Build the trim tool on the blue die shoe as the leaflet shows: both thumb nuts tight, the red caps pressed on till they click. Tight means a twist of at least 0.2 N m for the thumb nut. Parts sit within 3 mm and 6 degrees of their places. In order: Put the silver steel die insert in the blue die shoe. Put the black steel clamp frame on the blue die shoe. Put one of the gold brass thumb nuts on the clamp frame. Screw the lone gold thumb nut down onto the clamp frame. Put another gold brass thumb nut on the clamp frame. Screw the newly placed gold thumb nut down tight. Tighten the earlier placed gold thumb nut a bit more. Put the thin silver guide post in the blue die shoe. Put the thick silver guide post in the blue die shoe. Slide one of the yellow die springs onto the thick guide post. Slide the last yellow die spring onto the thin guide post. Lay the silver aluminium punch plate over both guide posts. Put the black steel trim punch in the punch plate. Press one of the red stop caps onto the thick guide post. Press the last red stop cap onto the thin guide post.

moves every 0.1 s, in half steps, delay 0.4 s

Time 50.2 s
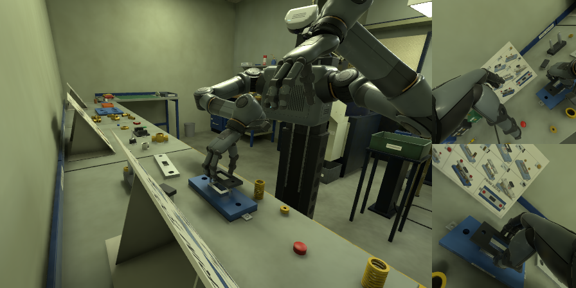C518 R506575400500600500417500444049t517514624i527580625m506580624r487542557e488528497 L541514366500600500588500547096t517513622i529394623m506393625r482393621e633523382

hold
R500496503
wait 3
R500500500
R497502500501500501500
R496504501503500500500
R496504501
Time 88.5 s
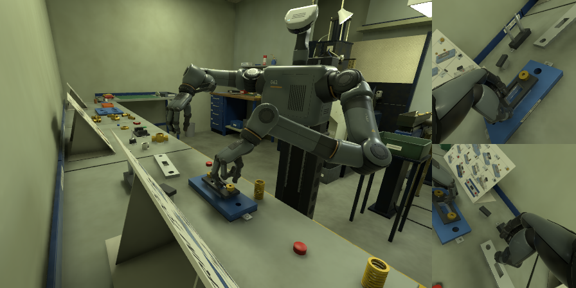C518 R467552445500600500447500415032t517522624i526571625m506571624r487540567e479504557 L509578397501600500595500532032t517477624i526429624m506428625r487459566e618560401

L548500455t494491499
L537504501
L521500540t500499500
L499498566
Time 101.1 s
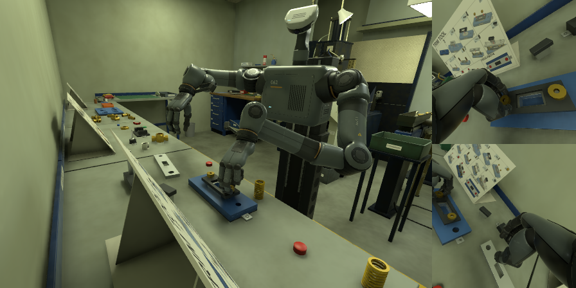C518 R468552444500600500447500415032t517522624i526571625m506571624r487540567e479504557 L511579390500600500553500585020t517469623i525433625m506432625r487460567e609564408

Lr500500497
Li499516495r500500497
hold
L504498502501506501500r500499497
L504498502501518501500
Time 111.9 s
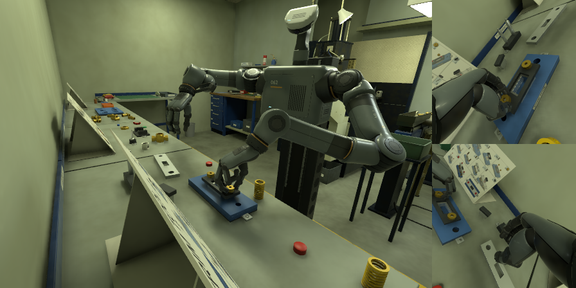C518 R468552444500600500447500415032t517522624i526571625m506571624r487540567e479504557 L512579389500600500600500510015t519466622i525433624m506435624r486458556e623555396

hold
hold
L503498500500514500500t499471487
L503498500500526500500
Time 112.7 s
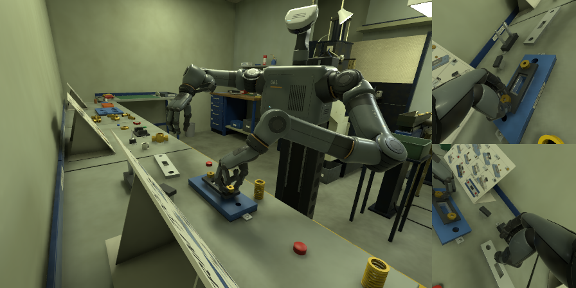C518 R468552445500600500447500415032t517522624i526571625m506571624r487540567e479504557 L512579389500600500600500504015t518466622i525433624m506435624r486458556e623554396

L501498501499518499500
L503498500500514500500
hold
hold
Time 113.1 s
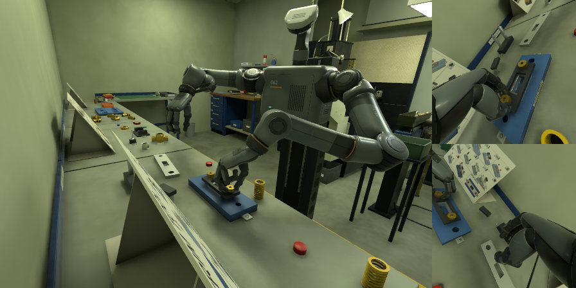C518 R468552445500600500447500415032t517522624i526571625m506571624r487540567e479504557 L512579389500600500600500497016t518466622i525433624m506435624r486458556e623553395

L503498503500508500500
L501498501500514500500
hold
hold
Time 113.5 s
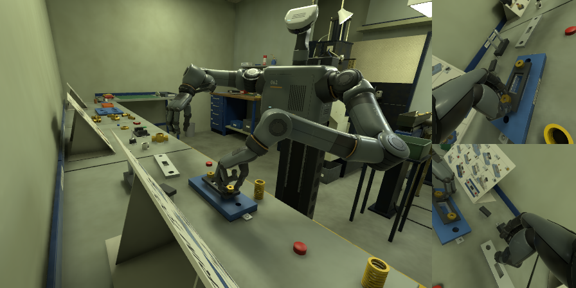C518 R468552444500600500447500415032t517522624i526571625m506571624r487540567e479504557 L512579388500600500599500490016t518466622i525433624m506435624r486458556e623552394

hold
Lt499485494i499510497m500507497
Lt500499500i500500501m500501500
Lt500501500i500499500m500499500
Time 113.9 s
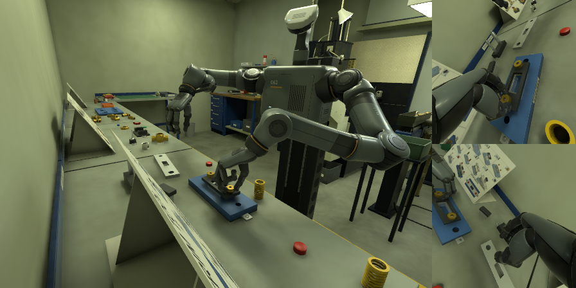C518 R468552444500600500447500415032t517522624i526571625m506571624r487540567e479504557 L512579388500600500599500485016t518466622i525433624m506436624r486458556e623552394

L503498503t500501500i500499500m500499500
L503500503501502499500t500502499i500499499m500498499
Lt500502500i500498500m500498500
Lt499508501i501494500m500495500r500501504
Lt499508501m500494500r500502506
Lt499507501i500498500m500495500r500502508
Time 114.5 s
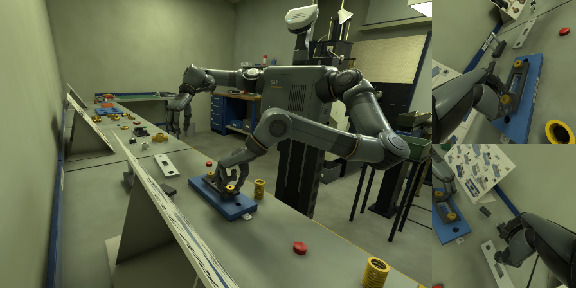C518 R468552444500600500447500415032t517522624i526571625m506571624r487540567e479504557 L512579388499600500599500484020t518468623i526431625m506433624r486458556e623551394

Li500502500m500499500
Li500503500m500502500r500500504
hold
L501498499
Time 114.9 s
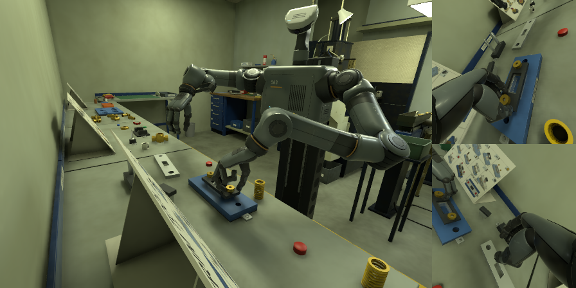C518 R468552445500600500447500415032t517522624i526571625m506571624r487540567e479504557 L512579389500600500599500483029t518473623i526427625m506429624r487458558e623551394

Lr500500501
hold
hold
L497492503500498500500
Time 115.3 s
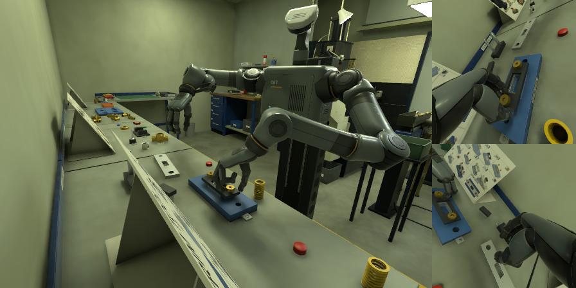C518 R468552445500600500447500415032t517522624i526571625m506571624r487540567e479504557 L513579389500600500599500483034t517478623i526428625m506428624r487460566e623551394

L493486510500492500500m500499500
L482484525500476500500t500496500i500502500m500501500
L472488540499460499500t500499500i500501500
L457500551497452500500t500494499i500503500m500503500r500500499
L450510552499450501500t500501500i500501500m500500501r500500501
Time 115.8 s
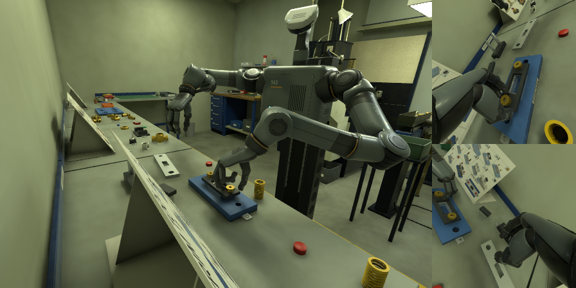C518 R468552445500600500447500415032t517522624i526571625m506571624r487540567e479504557 L512578389500600500599500485034t517478623i526428625m506428624r487460567e622551394

L456514541499460501500t500502500i500499500r500500501
L469514529499474501500i500499500m500499500
L492510532500488500500
L508502547r500500499
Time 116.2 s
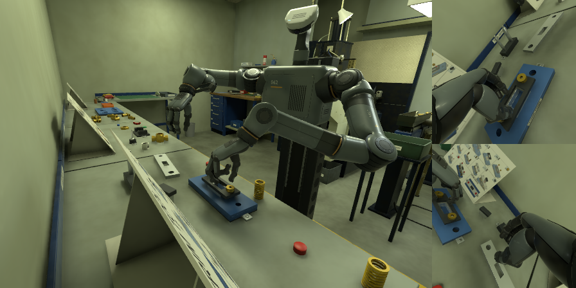C518 R468552445500600500447500415032t517522624i526571625m506571624r487540567e479504557 L505577398500600500599500515028t517475623i526430625m506430624r487460566e617554396

L501500565
L481502576
L465502574i499509499
L459500552i499507499m500505499
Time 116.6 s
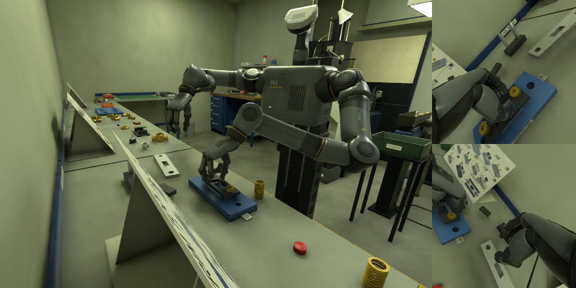C518 R468552445500600500447500415032t517522624i526571625m506571624r487540567e479504557 L500579405500600500595500531032t517477623i526429625m506429625r487460567e609558401

R500498506 L465498503i500501500m500505499
L476500460m500502500
R503500494 L497500429m500501500
R502500496 L519498421m500499500
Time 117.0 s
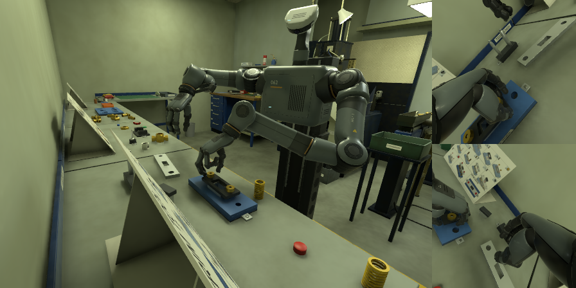C518 R468552444500600500447500415032t517522624i526571625m506571624r487540567e479504556 L496579419500600500595500532033t517477623i526429625m506427625r487460566e604560405

L540498435
R500500497 L550498453t494491499
L540502498500500500500t498496500
R500500500 L520502539
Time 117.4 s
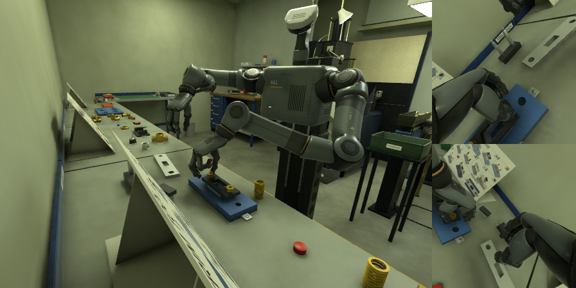C518 R468552445500600500447500415032t517522624i526571625m506571624r487540567e479504557 L492579411501600501595499530037t523483624i526429625m506430624r487460566e600558405

L498500568
L478500579
L463500578i499508499
R500498506 L463500554t500501500
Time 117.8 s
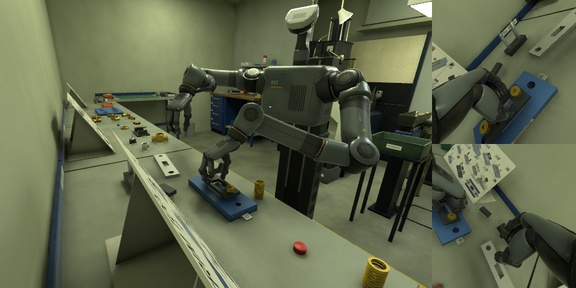C518 R468552444500600500447500415032t517522624i526571625m506571624r487540567e479504557 L501579405500600500595500531032t517477624i526429625m506429624r487460566e609559402

R501498504 L478498518i500501500m500504500e479492501
L499500490m500501500
R503500494 L512500469i500499500
L515500464501498501500
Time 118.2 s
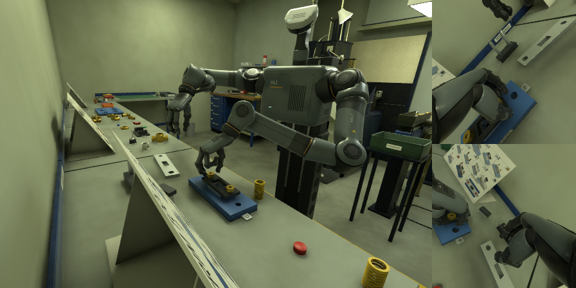C518 R467552444500600500447500415032t517522624i526571625m506571624r487540567e479504556 L496579419500600500595500532033t516477624i526429625m506427625r487460566e604561406

L512498469500488500500
R500500503 L511498479500474500500
L505500490500458500500
L499502499500444500500
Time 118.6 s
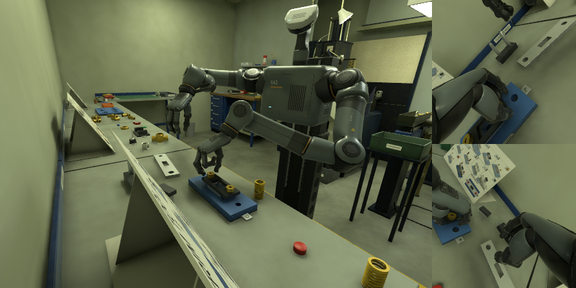C518 R468552444500600500447500415032t517522624i526571625m506571624r487540567e479504557 L495579416500600500595500531033t516478624i526429625m506429625r487460566e602560405

L499500501497438500500
L497500503497440500500
L498500504499452499500
L500500503500468500500
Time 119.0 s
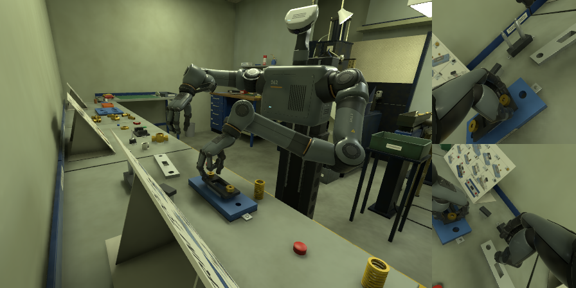C518 R468552445500600500447500415032t517522624i526571625m506571624r487540567e479504557 L497579412500600501585500553033t516478624i526428625m506429625r487460566e603561407

L500498500499484501500
hold
hold
hold
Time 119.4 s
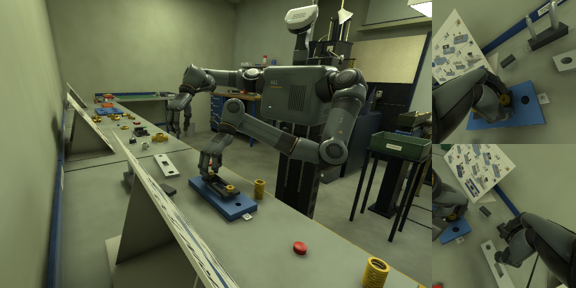C518 R468552445500600500447500415032t517522624i526571625m506571624r487540567e479504557 L497579413500600500557500582033t516478624i526428625m506428625r487460566e595563414

Lt500499500
L500500500501498499500t501493499i500503500m500503500
Lt500497500i500502500m500502500
Lt500495500i499507500m500507500
L500500500t500497500m500500499
Lt500496500i500501500m500499500
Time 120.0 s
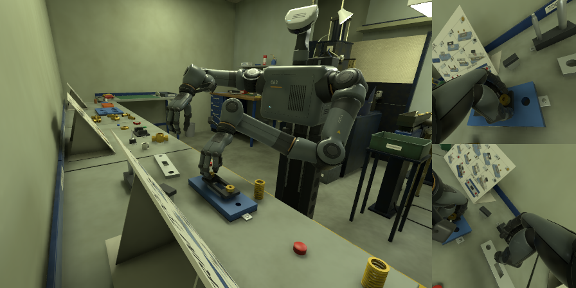C518 R468552445500600500447500415032t517522624i526571625m506571624r487540567e479504557 L497579413500600500554500584033t516478624i526428625m506429625r487460566e594563415

Lt500496500i500499500
Li500499499
Li500504499m500501499
Lt502486495i499511497m500508497r500500498
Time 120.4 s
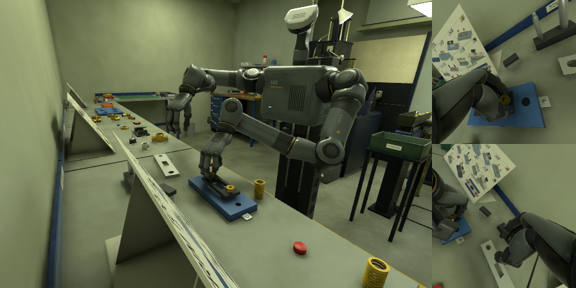C518 R468552445500600500447500415032t517522624i526571625m506571624r487540567e479504557 L496579413500600500553500585024t517472624i525432625m506431625r487460566e593563415

Lt503473489i499518496m500515495r500500497
Lt504467484i498521493m500518493r500500497
Lt503474489i499517495m500513496r500500497
Lt503477490i499515495m500511496r500500497
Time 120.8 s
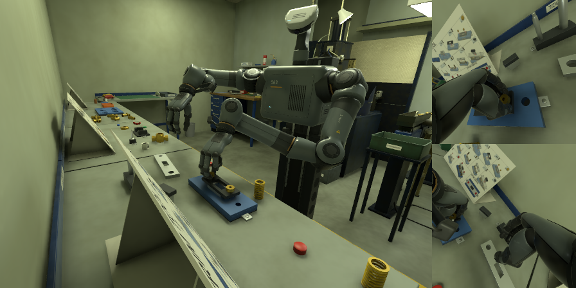C518 R468552445500600500447500415032t517522624i526571625m506571624r487540567e479504557 L497579413500600500553500585022t517469624i526431625m506430625r487460566e593563415

Lt504474488i499517494m500513495r500500497
Lt505470486i498519494m500515494r500500497
Lt504474488i499517494m500513494
Lt504475489m500513495r500499497
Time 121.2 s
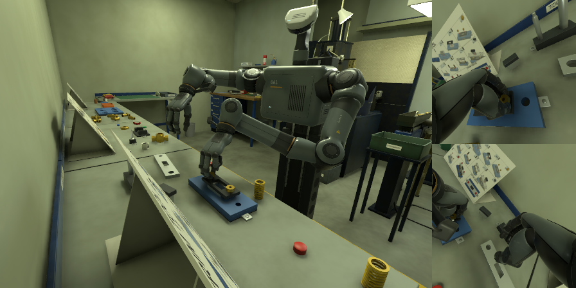C518 R468552445500600500447500415032t517522624i526571625m506571624r487540567e479504557 L496579413500600500553500585016t516465623i525434625m506433624r487460563e593563415

L503498500500502500500t503477490i499515495m500511495
L503498500500514500500t504474488i499517494m500513495
L501498499500526500500t504470486i498519494m500515494r500499499e519494479
L501498499500530500500t505469485i498520493
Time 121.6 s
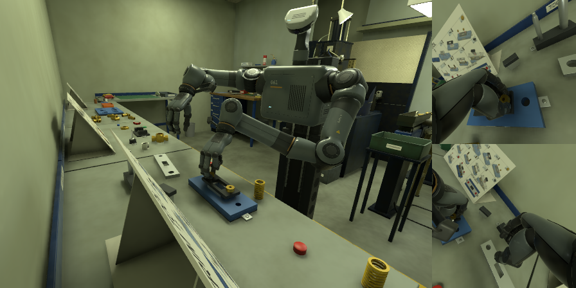C518 R468552445500600500447500415032t517522624i526571625m506571624r487540567e479504557 L496579413500600500553500585016t517465622i525434625m506433624r487460559e593563415

L501498499500530500500t504472487i499518494m500513495r500499499
L501498499500530500500t504469485i498520493m500515494
L501498501500532500500
L501498501501532501500
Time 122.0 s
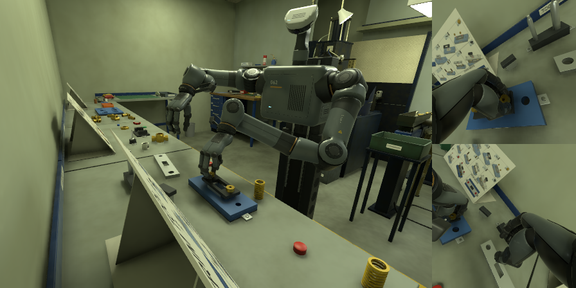C518 R468552445500600500447500415032t517522624i526571625m506571624r487540567e479504557 L497579413500600500561500579016t517466622i525434625m506433624r487458557e595563413

L501498499503532500500
L500498500501530499500
L500498500500530500500t503471487i499518494m500513495
L500498500500532500500t502477490i499515495m500510496
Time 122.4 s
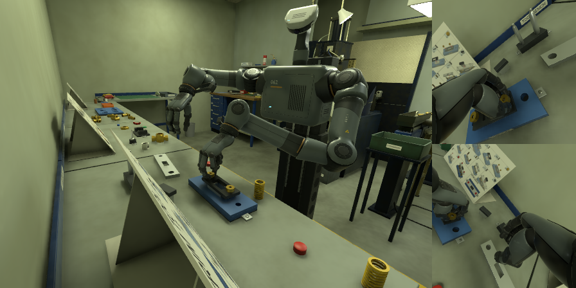C518 R468552445500600500447500415032t517522624i526571625m506571624r487540567e479504557 L497579412500600499578500563016t518466623i525434625m506433624r486457556e600562409

L501498499500532500500t502473488i499517494m500512495
L501498499501530501500t503470485i499519493m500514494
L503498497501530501500t503468484i498520493
L503498497500530500500
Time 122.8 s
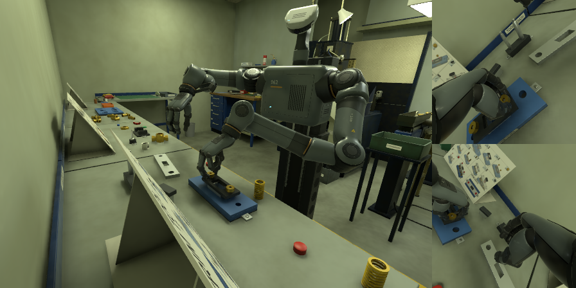C518 R468552445500600500447500415032t517522624i526571625m506571624r487540567e479504557 L497579412500600500590500544016t518466623i525434625m506433624r486457556e603561406

L502498496500530500500t503469485
L502498496501532499500
L502498496501530499500
L502498496500518500500
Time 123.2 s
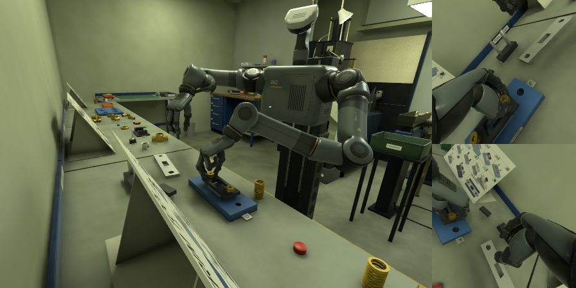C518 R468552445500600500447500415032t517522624i526571625m506571624r487540567e479504557 L497579412500600500598500521016t517466622i525434624m506433624r486457556e607559403

hold
hold
Lt502476490i499515495m500511496
Lt501491498i500505499m500504499
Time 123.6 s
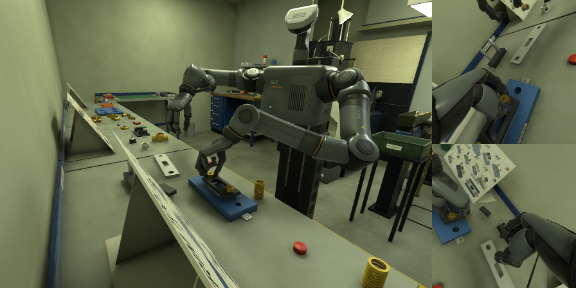C518 R468552445500600500447500415032t517522624i526571625m506571624r487540567e479504557 L497579412500600500600500498016t517466623i525434625m506433624r486457556e607556400

Lt500501500i500499500m500499500
Lt500501500i500499500m500499500
Lt499501500i500499500m500498500
Lt499502500i500499500m500498500
Lt500507500i500495500m500494500r500501502
Lt500510500i501494499r500501505
Lm500497500r500503506
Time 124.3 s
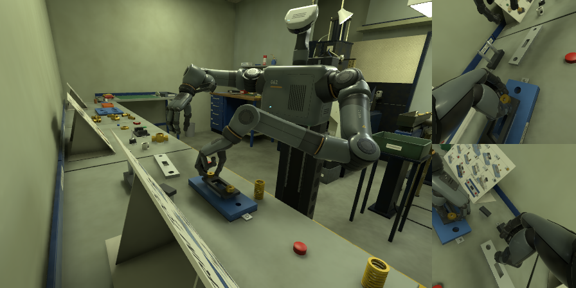C518 R468552445500600500447500415032t517522624i526571625m506571624r487540567e479504557 L497579411500600500600500496020t518468623i526431625m506431624r486457556e608556400

Li500500499m500501500r500502506
Li500503500m500502500r500501505
Lr500499504
hold
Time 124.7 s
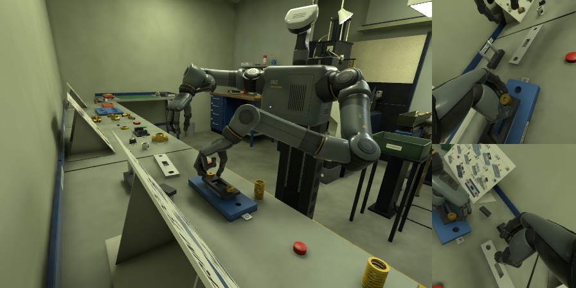C518 R468552445500600500447500415032t517522624i526571625m506571624r487540567e479504557 L497579411500600500600500496033t517476623i526426624m506426624r487459559e608556400

L500498500
Lr500500501
hold
hold
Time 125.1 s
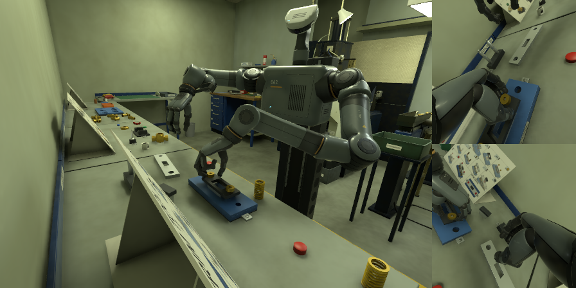C518 R468552445500600500447500415032t517522624i526571625m506571624r487540567e479504557 L497579411500600500600500496034t517478623i526428624m506428624r487460566e608556400

L500500503500488500500t500499500
L498500504500474500500t500492499i500503500m500504499r500500498
L498502507500458500500t500497500i500501500m500501500r500500499
L500502506499442499500t501491498i500504499m500504499r500500498e485518519
L498500504499434499500t500504501i500499501m500499501r500500501
L497498503499434501500i500498501
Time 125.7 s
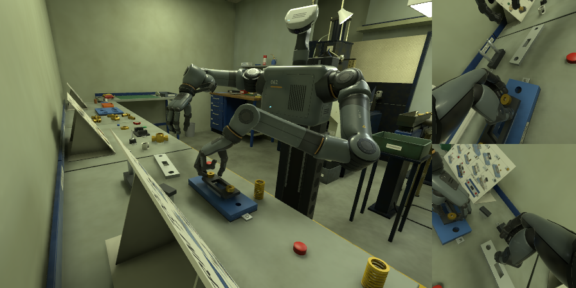C518 R468552445500600500447500415032t517522624i526571625m506571624r487540567e479504557 L497579411500600500600500500034t517478623i526428624m506428624r487460567e608556400

L500500503499434501500m500498501
L500502503499432499500m500499500
L499500501499432499500
L496500501497432500500
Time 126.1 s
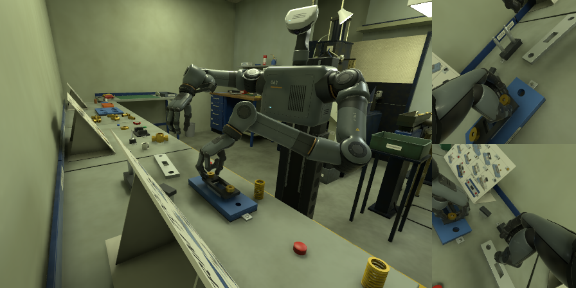C518 R468552445500600500447500415032t517522624i526571625m506571624r487540567e479504557 L497579412501600501592499538025t517472622i526431624m506430624r487460565e604560404

L496500501497434500500e448488527
L497500503499436499500e450470506
L500500500499448499500e459470497
L499500499499464499500
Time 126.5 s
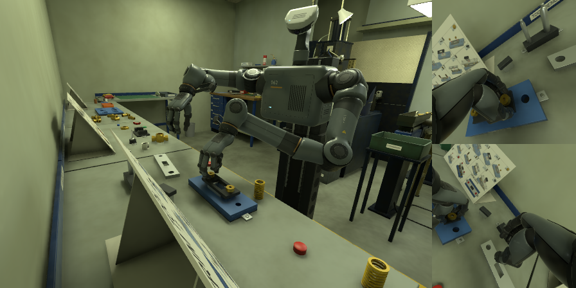C518 R468552445500600500447500415032t517522624i526571625m506571624r487540567e479504557 L497579413500600501562499578033t517478624i526429625m506428625r487460566e596563412

L500500500500482500500
hold
hold
L500500500
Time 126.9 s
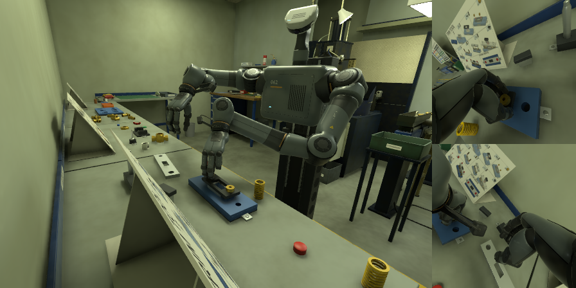C518 R468552445500600500447500415032t517522624i526571625m506571624r487540567e479504557 L496579413500600500521500598033t517478624i526429625m506428624r487460566e586559416

hold
hold
Lt500499500i500501500
L499500499t500497500i500504500m500503500
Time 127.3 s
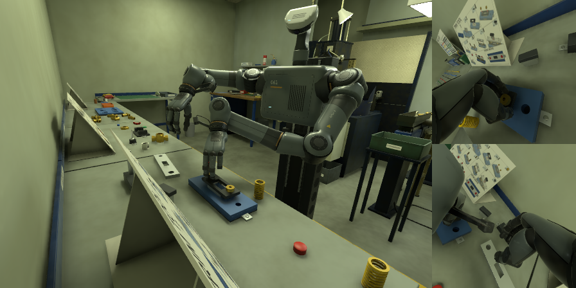C518 R468552445500600500447500415032t517522624i526571625m506571624r487540567e479504557 L496579413500600500513500599033t517478624i526429625m506428624r487460566e584558417

Lt500491500i499509500m500508500
Lt500495500i499506500m500511500
Lt500495500i500501500m500500499
Lt500496500m500498499
Li500499499
Lt500494498i499507498m500506499
